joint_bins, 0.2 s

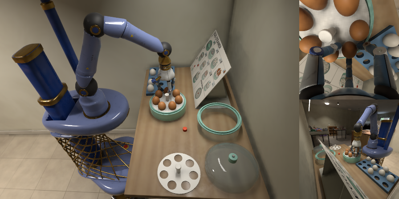R joints -5 21 13 109 -6 51 -91, 465 118 90, -1 0 -100, -38 93 0, 45, tips 0 -31 146, 26 15 147, -27 15 147. Torso joints 455. Base. Camera 582 -702 780, -20 71 -67, 98 15 -13

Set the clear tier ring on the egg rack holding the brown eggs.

128 126 128 127 129 131 128 81 128 128 128 128 128 128 128 128 128 128 128 128 128
